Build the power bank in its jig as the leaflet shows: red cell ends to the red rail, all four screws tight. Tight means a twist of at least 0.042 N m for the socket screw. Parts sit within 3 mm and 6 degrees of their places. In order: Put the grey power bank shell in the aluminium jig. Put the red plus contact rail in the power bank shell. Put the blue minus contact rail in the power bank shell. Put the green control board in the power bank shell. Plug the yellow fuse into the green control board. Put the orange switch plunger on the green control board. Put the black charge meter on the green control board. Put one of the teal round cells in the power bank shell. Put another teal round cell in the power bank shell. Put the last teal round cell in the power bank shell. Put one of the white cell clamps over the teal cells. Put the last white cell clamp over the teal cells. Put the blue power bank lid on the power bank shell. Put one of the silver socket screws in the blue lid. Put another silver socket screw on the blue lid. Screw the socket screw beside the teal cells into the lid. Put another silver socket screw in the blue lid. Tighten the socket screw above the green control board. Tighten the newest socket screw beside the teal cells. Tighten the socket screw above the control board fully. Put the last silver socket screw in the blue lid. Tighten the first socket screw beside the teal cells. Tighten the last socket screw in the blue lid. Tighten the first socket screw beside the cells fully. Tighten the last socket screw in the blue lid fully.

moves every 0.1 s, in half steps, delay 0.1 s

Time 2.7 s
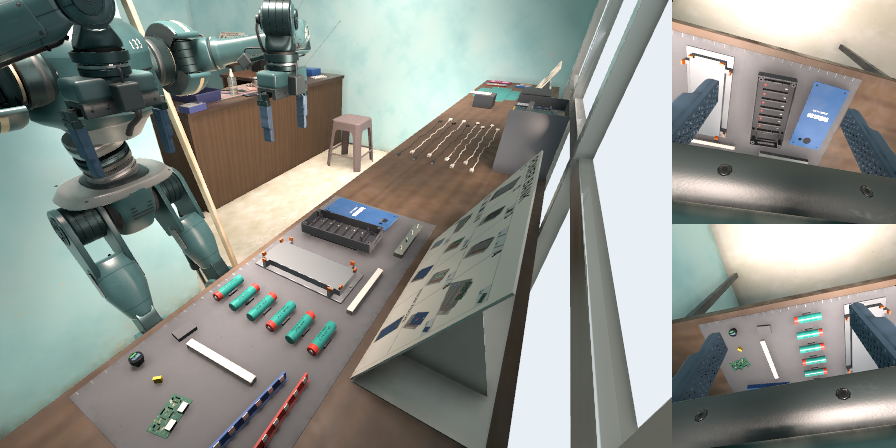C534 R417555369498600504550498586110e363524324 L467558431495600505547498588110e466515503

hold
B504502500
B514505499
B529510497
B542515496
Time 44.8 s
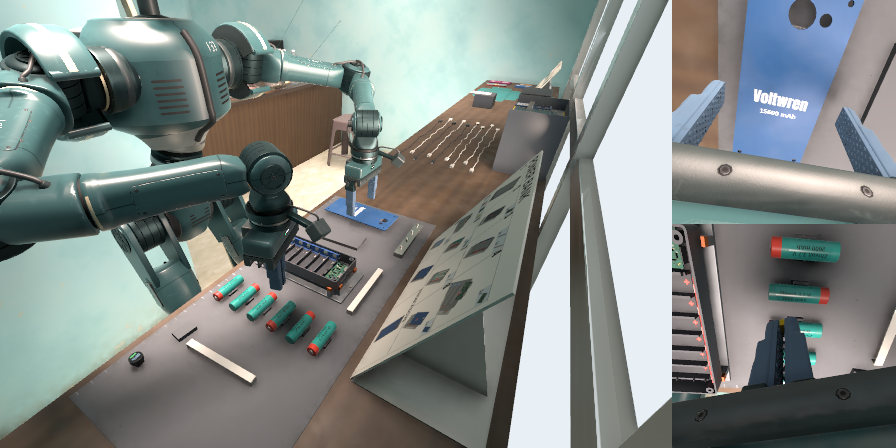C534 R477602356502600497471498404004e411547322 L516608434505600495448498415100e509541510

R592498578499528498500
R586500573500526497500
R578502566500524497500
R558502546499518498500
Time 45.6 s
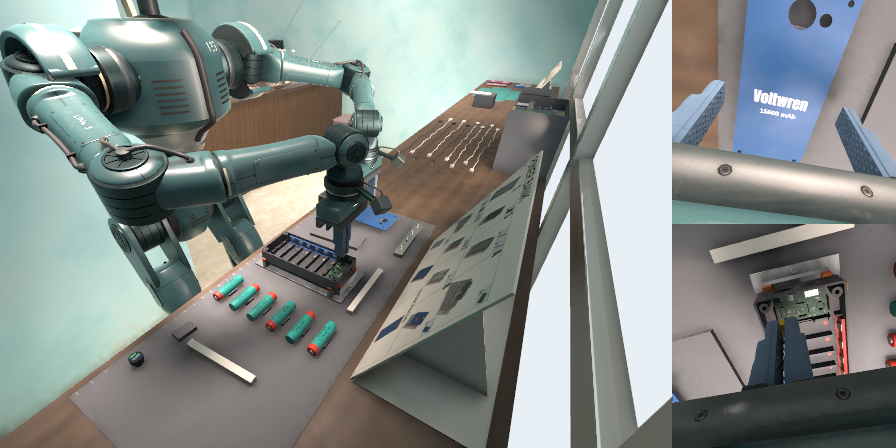C534 R500602376502600496448498415004e434547340 L516608434505600495448498415100e509541510

hold
R499514498
R497526500
R497530500
R498524501
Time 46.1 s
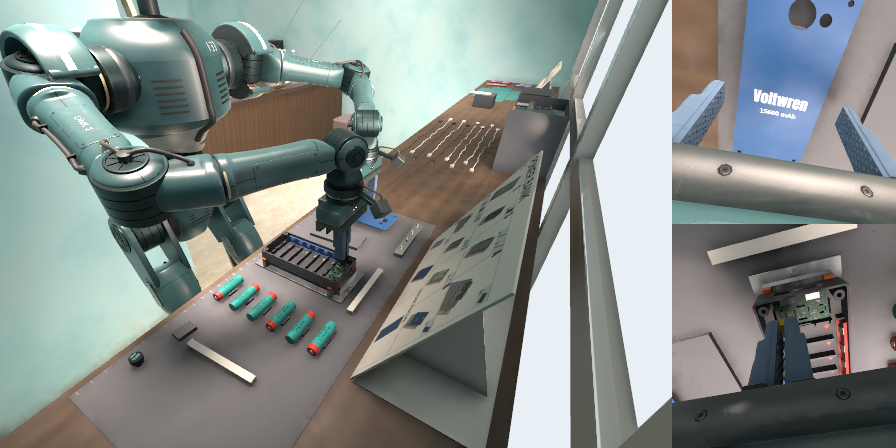C534 R500606376502600496448498415004e434549340 L516608434505600495448498415100e509541510

R498518501
R500512503
R498508501
R500508500
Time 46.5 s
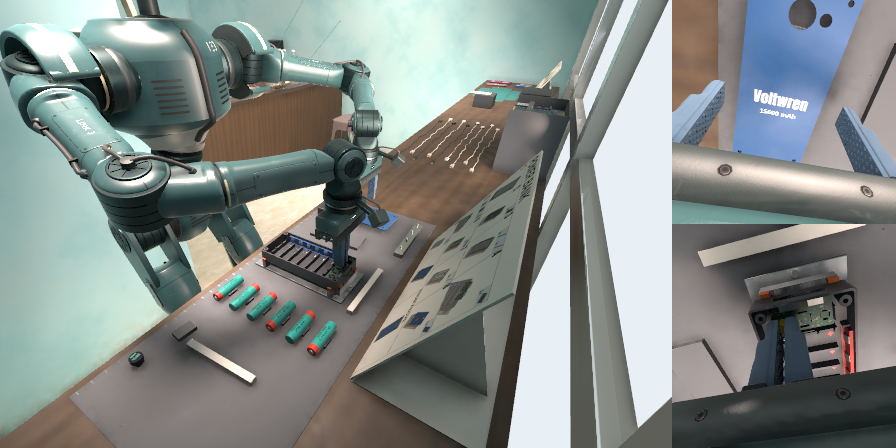C534 R499609376502600496448498415004e434551340 L516608434505600495448498415100e509541510

hold
hold
R500504500501500502515
R500504500501500502505
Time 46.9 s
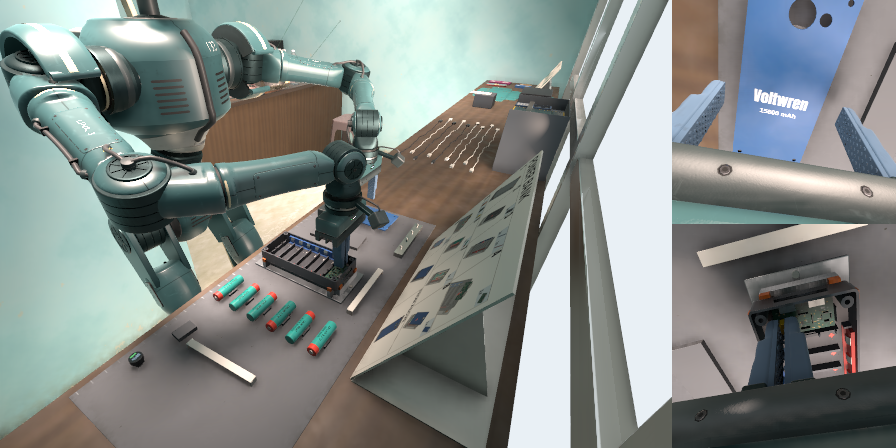C534 R500609376502600496448498415004e434551341 L516608434505600495448498415100e509541510

hold
hold
R500498500
R500486500
R500472500
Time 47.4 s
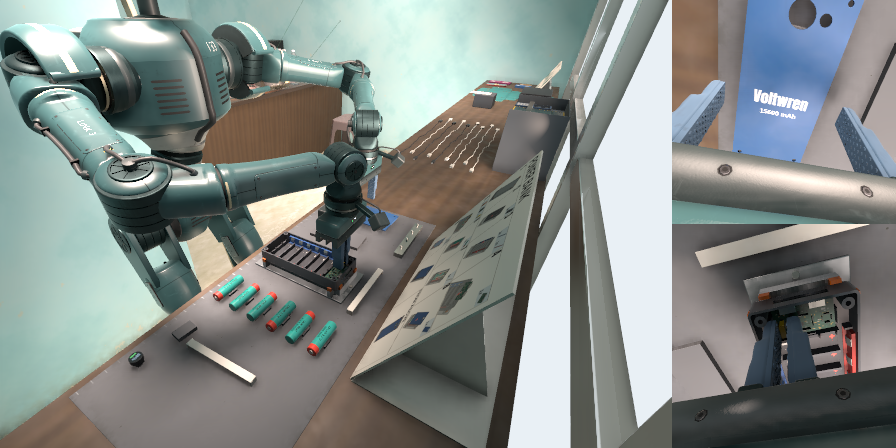C534 R499610376501600497448498415008e434551340 L516608434505600495448498415100e509541510

R499468498
R498472494
R492482476500504500500
R483494455500510500516
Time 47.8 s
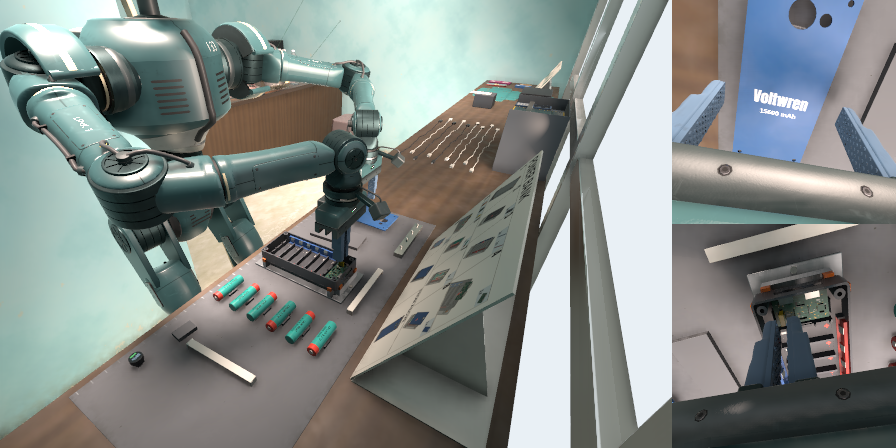C534 R499604375502600497448498415008e433548339 L516608434505600495448498415100e509541510

R473500425500516500500
R466500403500520500500
R460500385500522500500
R458502381500522500500
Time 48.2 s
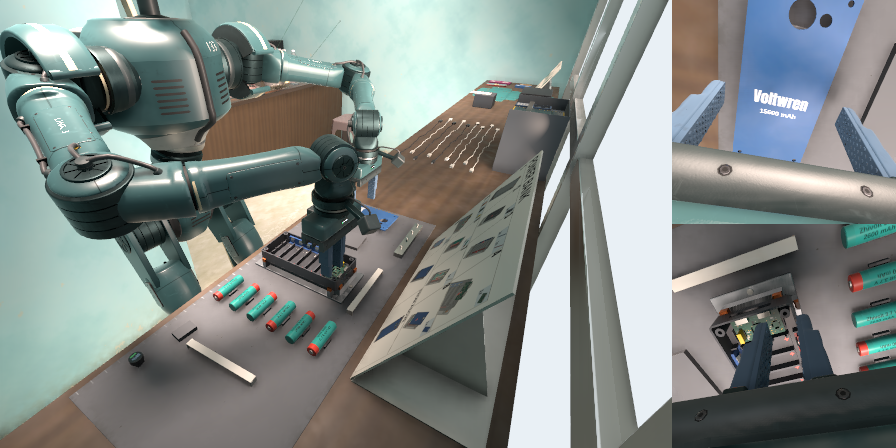C534 R493603359502600496438498422024e422547329 L516608434505600495448498415100e509541510

R458504381500522500500
R459506380500524500500
R459508380500524500500
R458508381500524500500
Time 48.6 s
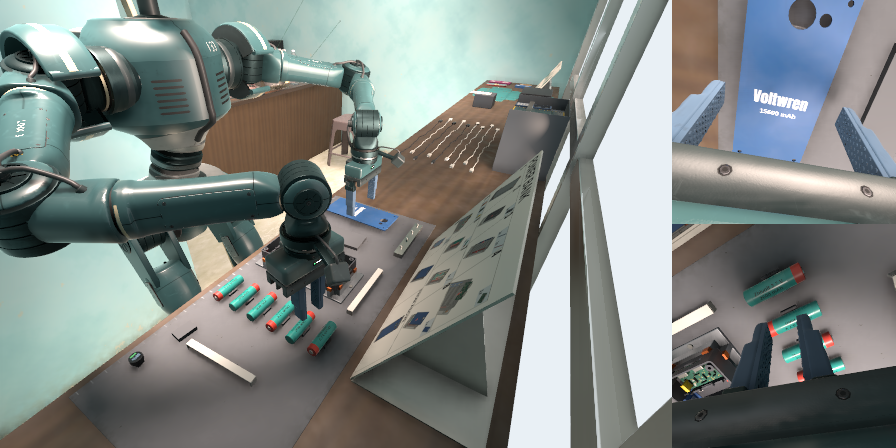C534 R485604333501600497425498433024e410546321 L516608434505600495448498415100e509541510

R458512381498524501500
R458516381498522501500
R459518380500522500500
R462516378500524500500
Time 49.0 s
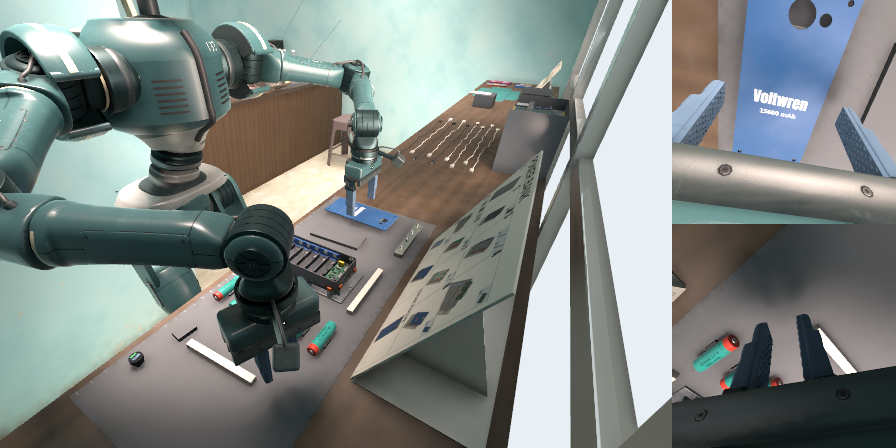C534 R476607309500600496416498447024e402546317 L516608434505600495448498415100e509541510

R467512387500522500500
R469510400497518500500
R476508428497514500500
R487504457498508501500
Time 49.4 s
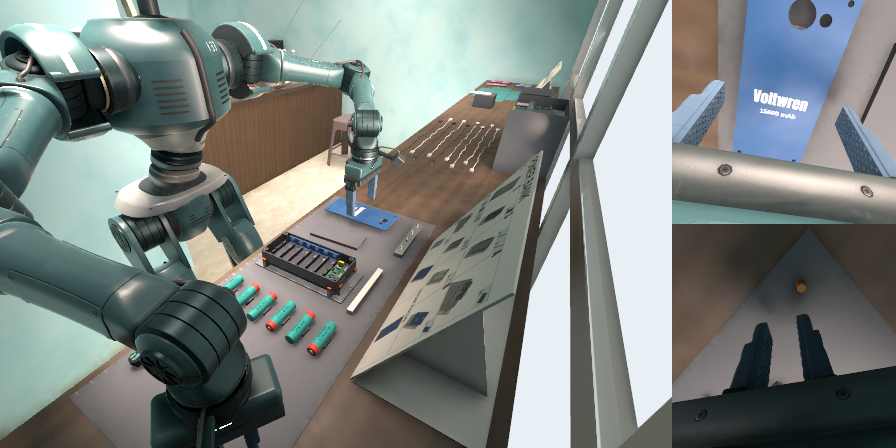C534 R469610286500600496408498460024e403545317 L516608434505600495448498415100e509541510

R497502482500504500500
R501500494
hold
hold
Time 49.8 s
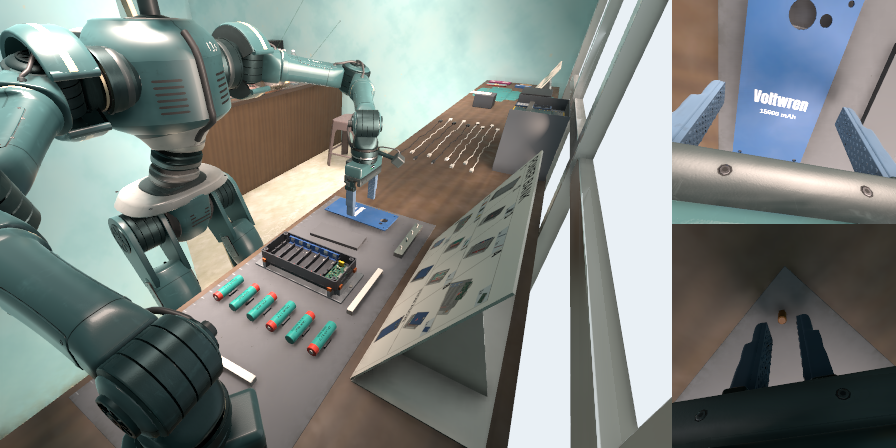C534 R468610282500600497407498462024e404545318 L516608434505600495448498415100e509541510

R501514502498494501500
R501526502500490500500
R501526502500492500500
R503518500
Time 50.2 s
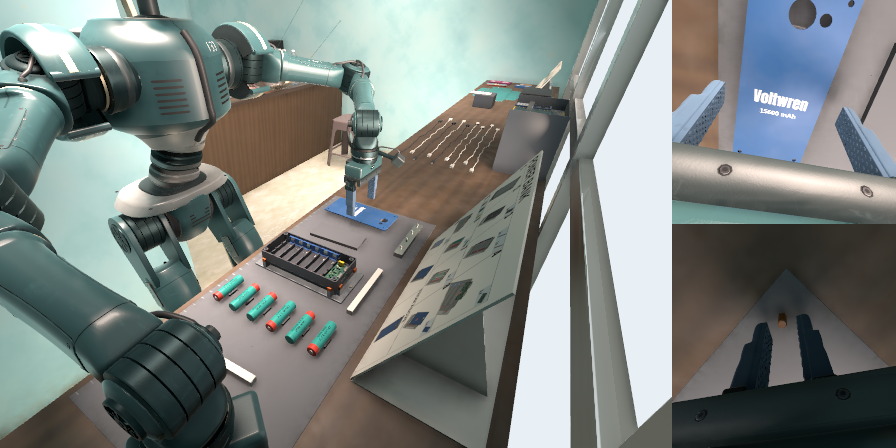C534 R468613282499600497409498458024e405547319 L516608434505600495448498415100e509541510

R503512500
R501508502
hold
R500502500
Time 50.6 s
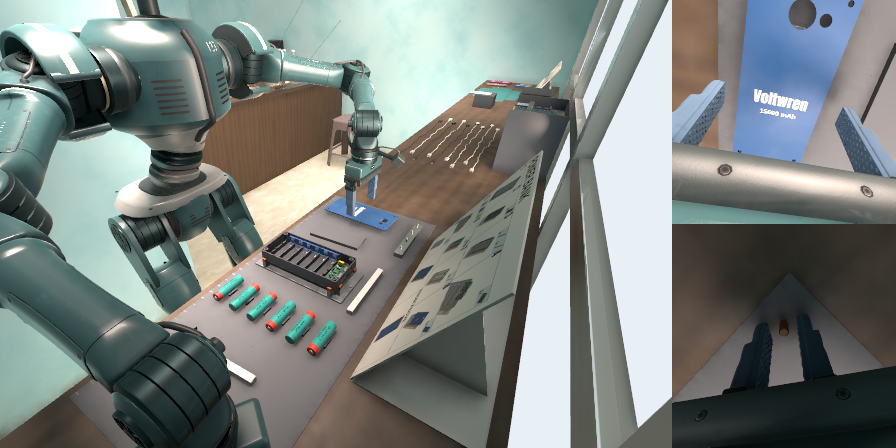C534 R469616283499600496409498458024e405547319 L516608434505600495448498415100e509541510

hold
R500500500500500500483
hold
hold
hold
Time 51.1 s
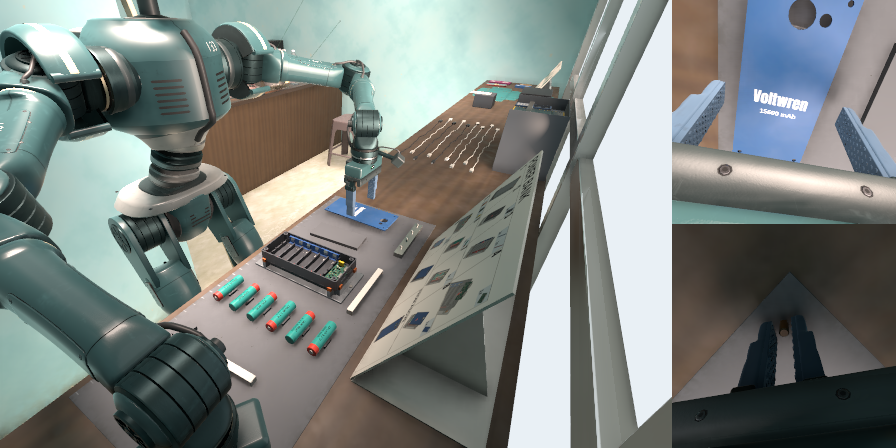C534 R469616283499600496409498458008e405547319 L516608434505600495448498415100e509541510

hold
hold
R500500500500500500497
hold
hold
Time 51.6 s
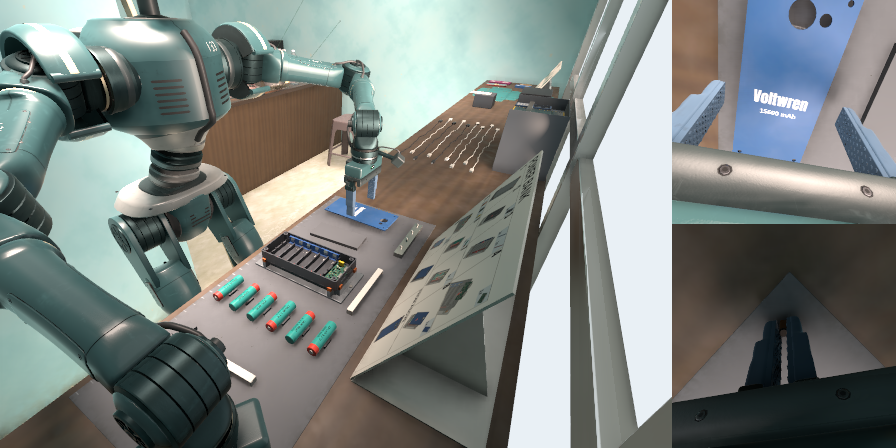C534 R469616283499600496409498458007e405547319 L516608434505600495448498415100e509541510

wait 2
R501486502
R502470503
R502448506500498500500
R505436516500496500500
R513446540500492500500
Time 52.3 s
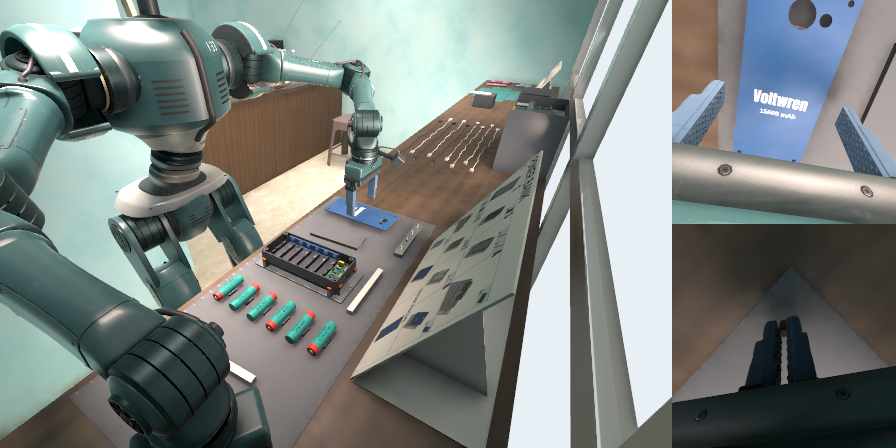C534 R469608284500600496410498457007e403544317 L516608434505600495448498415100e509541510

R522466566500486500500
R532484591501482502500
R535494609501480502500
R538500619500476500500
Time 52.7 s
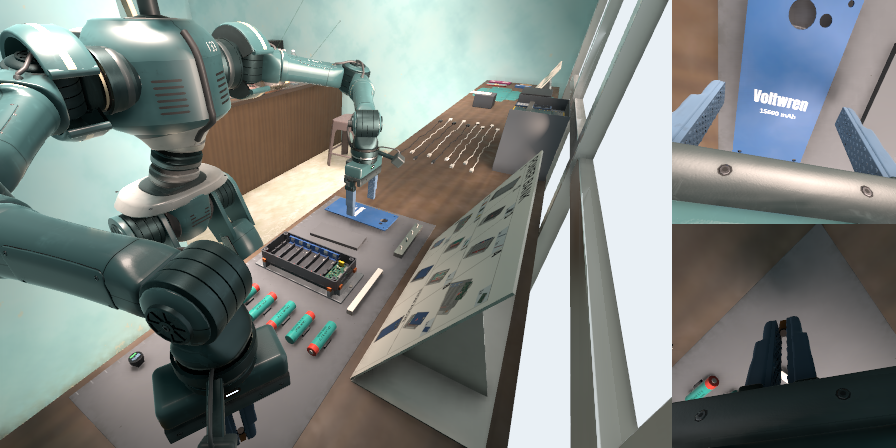C534 R474601299500600496415498448007e403543317 L516608434505600495448498415100e509541510

R534500617502476499500
R533500620503476500500
R534502617501478502500
R537500618500476500500
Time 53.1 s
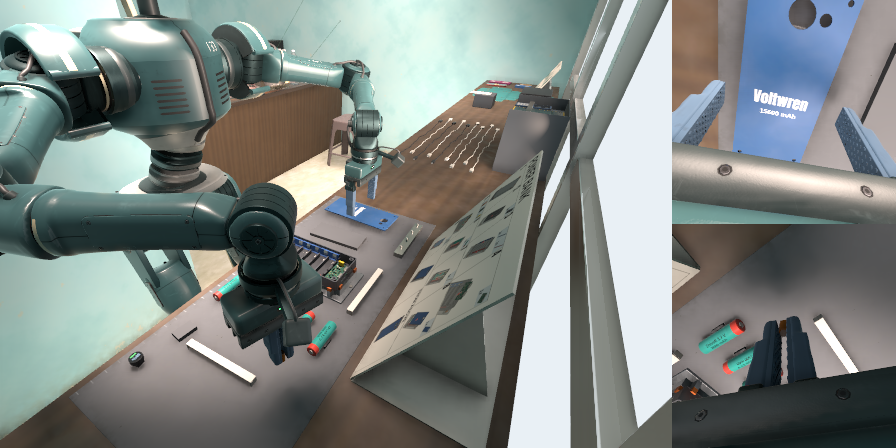C534 R481601324501600496425498434007e408545320 L516608434505600495448498415100e509541510

R538498619500476500500
R539498621500476500500
R538500619502478499500
R533500610502480499500
